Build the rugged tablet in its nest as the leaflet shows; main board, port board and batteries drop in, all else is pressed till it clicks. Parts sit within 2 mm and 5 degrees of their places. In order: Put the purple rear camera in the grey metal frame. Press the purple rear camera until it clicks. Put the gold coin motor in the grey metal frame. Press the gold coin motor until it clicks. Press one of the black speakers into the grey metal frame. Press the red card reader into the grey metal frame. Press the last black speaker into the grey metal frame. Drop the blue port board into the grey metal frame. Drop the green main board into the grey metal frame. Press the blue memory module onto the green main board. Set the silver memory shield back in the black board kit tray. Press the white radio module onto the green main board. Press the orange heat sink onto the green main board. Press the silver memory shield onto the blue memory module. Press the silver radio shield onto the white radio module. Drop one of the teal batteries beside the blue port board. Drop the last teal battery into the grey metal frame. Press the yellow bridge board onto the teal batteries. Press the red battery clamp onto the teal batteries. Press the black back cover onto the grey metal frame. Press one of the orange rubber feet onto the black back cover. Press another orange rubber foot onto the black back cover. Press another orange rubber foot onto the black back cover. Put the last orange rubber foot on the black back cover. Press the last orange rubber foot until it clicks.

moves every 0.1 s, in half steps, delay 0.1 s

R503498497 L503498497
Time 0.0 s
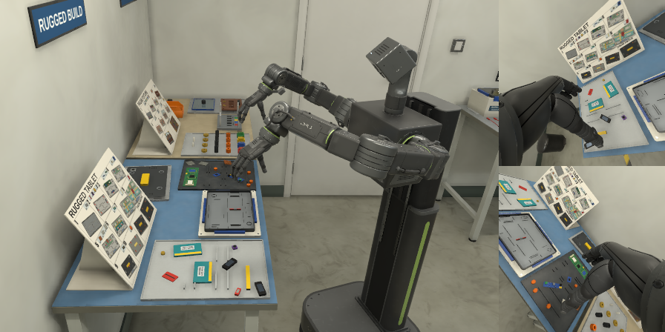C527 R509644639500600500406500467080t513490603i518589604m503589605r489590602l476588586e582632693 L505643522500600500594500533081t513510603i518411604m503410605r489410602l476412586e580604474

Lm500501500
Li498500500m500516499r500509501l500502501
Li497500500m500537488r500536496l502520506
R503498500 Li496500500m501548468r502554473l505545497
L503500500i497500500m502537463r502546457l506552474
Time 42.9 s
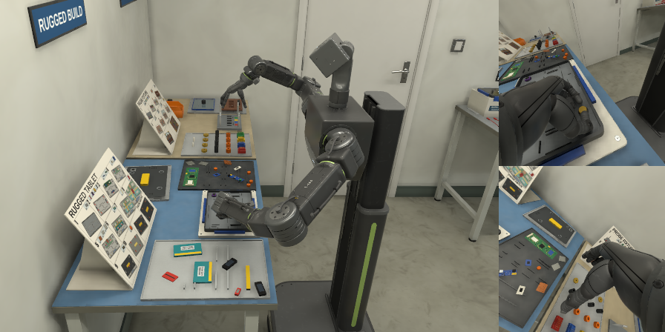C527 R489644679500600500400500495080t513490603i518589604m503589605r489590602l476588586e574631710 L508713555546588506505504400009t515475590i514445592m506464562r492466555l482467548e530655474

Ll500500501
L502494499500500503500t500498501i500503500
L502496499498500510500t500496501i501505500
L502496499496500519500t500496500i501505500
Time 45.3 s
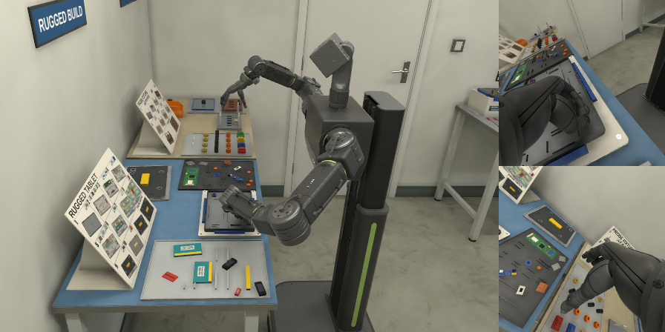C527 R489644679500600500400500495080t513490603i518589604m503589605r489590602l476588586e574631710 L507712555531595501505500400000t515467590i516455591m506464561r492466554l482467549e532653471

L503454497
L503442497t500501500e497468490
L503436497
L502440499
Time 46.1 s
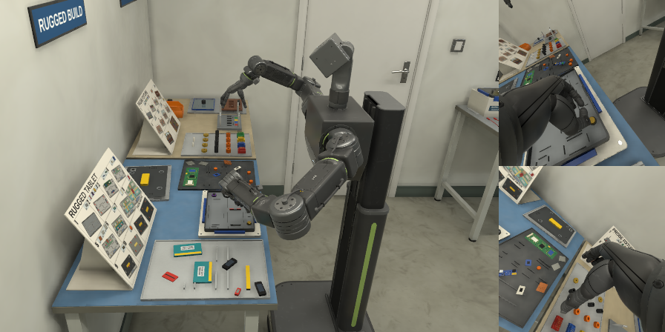C527 R489644679500600500400500495080t513490603i518589604m503589605r489590602l476588586e574631710 L507698555531595502505500400000t514469590i515452592m505464562r492466555l482467550e531646469

hold
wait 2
R503492497 L502494499
R503480497e498482501 L503482500e498484501
R502466499e500466500 L502466499e498468501
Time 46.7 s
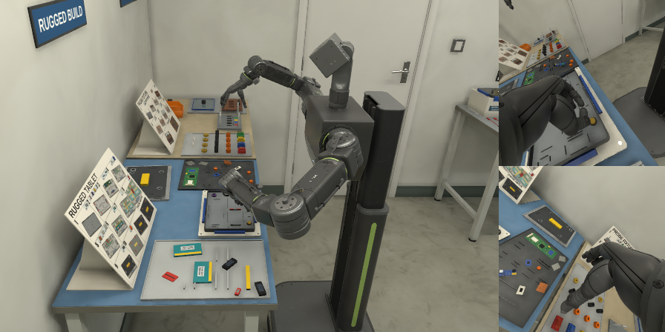C527 R489644679500600500400500495080t513490603i518589604m503589605r489590602l476588586e574631710 L507697555531595501505500400000t514469590i515452592m505464562r492466555l482467550e531646469

R502450499e497452500 L502450499e498452501
R502436499e496444501 L502438499e498444501
R503432497e494442500 L502434499e498440501
R503432497e496438501 L502432499e498438501
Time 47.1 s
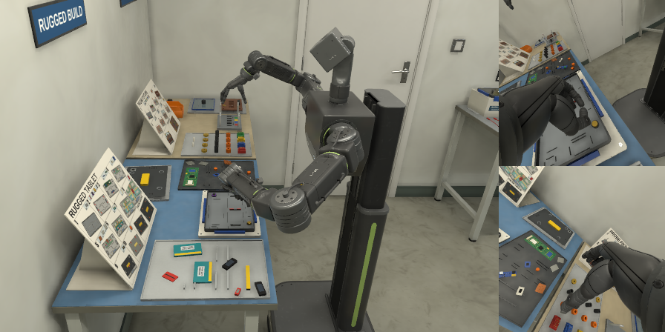C527 R489637679500600500400500495080t513490603i518589604m503589605r489590602l476588586e574623710 L507690555531595501505500400000t514469590i515452592m505464562r492466555l482467550e531638469

R503436497e497438500 L502436499e498440501
R503440500e500440500 L502440499e498442501
R503440500e500442500 L503442500e498444501
R502444499e500444500 L503444500e498446501
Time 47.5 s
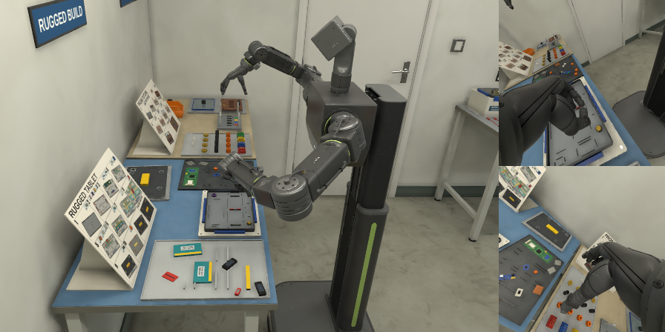C527 R489627679500600500400500495080t513490603i518589604m503589605r489590602l476588586e574614710 L507680555531595502505500400000t514469590i515452592m505464562r492466555l482467550e531629469

R503446497e500446500 L503446500e498446501
R503444497e497446500 L502446499e498446501
R503446497e497446500 L503446497e500448500
R502448499e498448501 L503448497e500450500
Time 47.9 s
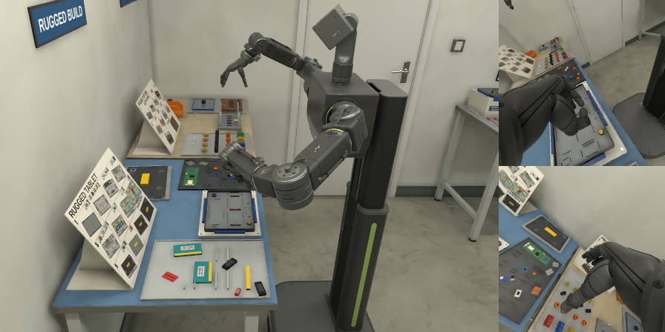C527 R489619679500600500400500495080t513490603i518589604m503589605r489590602l476588586e574606710 L507672555531595501505500400000t514469590i515452592m505464562r492466555l482467550e531620469

R502450499e500450500 L503452497e500452500
R502450499e500452500 L502452499e498452501
R503448497e497450500 L502450499e498452501
R503450497e497452500 L502452499e498454501
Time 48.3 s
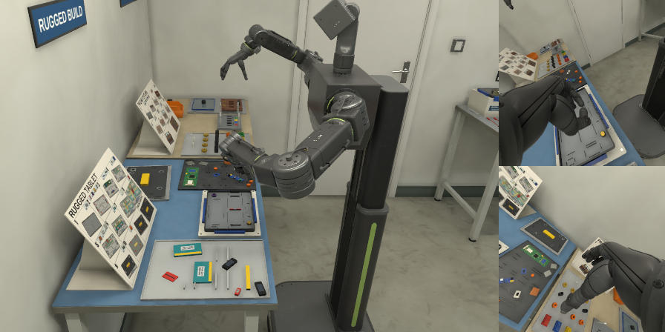C527 R489611679500600500400500495080t513490603i518589604m503589605r489590602l476588586e573598710 L507665555531595502505500400000t514469590i515452592m505464562r492466555l482467550e531613469

R503454497e500454500 L502454499e498456501
R504456499e500456500 L502456499e500456503
R503462500e504452499 L502462499e500454503
R503470500e504462499 L504472499e500464503
